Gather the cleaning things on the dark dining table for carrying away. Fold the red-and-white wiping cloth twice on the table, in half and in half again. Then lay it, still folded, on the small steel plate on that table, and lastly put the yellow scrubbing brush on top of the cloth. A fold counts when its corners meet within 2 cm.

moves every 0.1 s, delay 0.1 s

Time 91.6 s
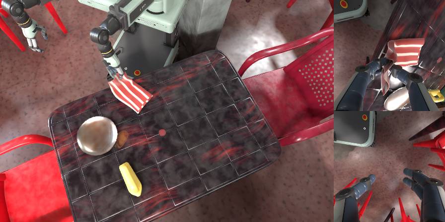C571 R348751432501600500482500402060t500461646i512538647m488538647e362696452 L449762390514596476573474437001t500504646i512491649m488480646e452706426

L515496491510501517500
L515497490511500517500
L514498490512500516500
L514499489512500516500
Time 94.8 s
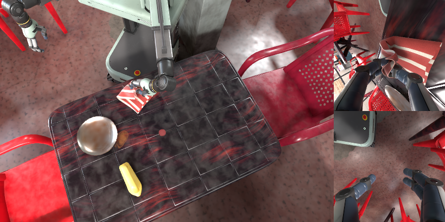C571 R348751432500600500482500402060t500461646i512538647m488538647e362696452 L468766374434572523552565445001t500503646i512491649m488480646e505721385

L507503494496499513500
L508504494496500513500
L507505494496500513500
L507506494497500513500
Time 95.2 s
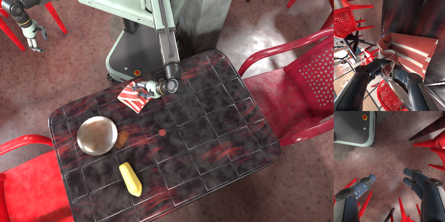C571 R348751432500600500482500402060t500461646i512538647m488538647e362696452 L471768371422560519540571441001t500503646i512491649m488480646e514729385

L507507494497500513500
L507506494497501512500
L504504496497500509500
L502502498
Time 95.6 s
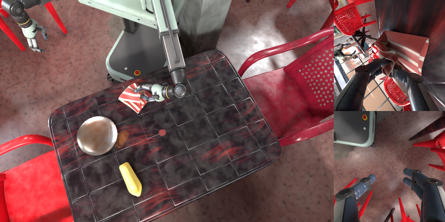C571 R348751432500600500482500402060t500461646i512538647m488538647e362696452 L473770369414548517529574439001t500503646i512491649m488480646e520737383

hold
hold
L503500496501501499500
L506501492
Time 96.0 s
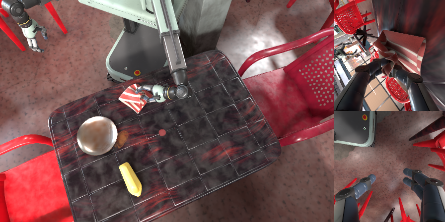C571 R348751432500600500482500402060t500461646i512538647m488538647e362696452 L473770369413547516528573438001t500503646i512491649m488480646e520737383

L508501490
L508501490i500510496
Lt500499499i500505497m500501500
L502500497t500509499i500497497
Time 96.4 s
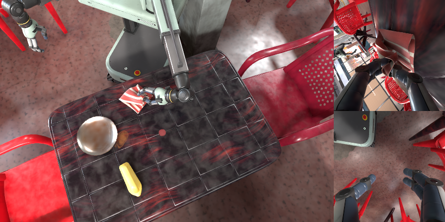C571 R348751432500600500482500402060t500461646i512538647m488538647e362696452 L476771365414547518528574439001t500504646i512491649m488480646e523738379

Lt500516500i500491498
Lt500516500i500490499
L500499500t500509500
hold
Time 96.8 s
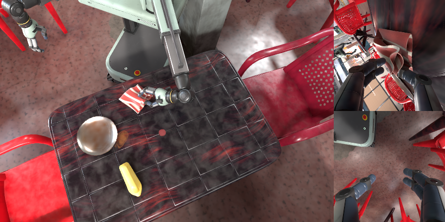C571 R348751432500600500482500402060t500461646i512538647m488538647e362696452 L477771365414547518528574439019t500519646i512483647m488481646e523738379

Li500499500
hold
hold
L497496496
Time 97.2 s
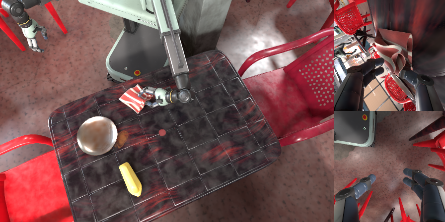C571 R348751432500600500482500402060t500461646i512538647m488538647e362696452 L477771365414547518528574439022t500520645i512481647m488481646e523738379

L493494493
L491494489
L490496488
L490499488
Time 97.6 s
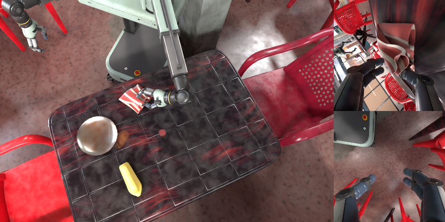C571 R348751432500600500482500402060t500461646i512538647m488538647e362696452 L474769362414547518528574439022t500520645i512481647m488481646e521736375

L491502490
L494502494
hold
hold
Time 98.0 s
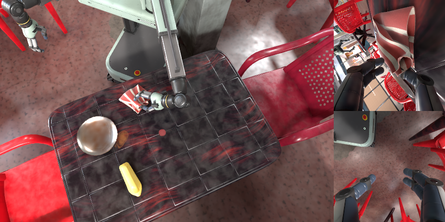C571 R348751432500600500482500402060t500461646i512538647m488538647e362696452 L471770359414547518528574439022t500520645i512481647m488481646e519737373

hold
hold
hold
L500494500
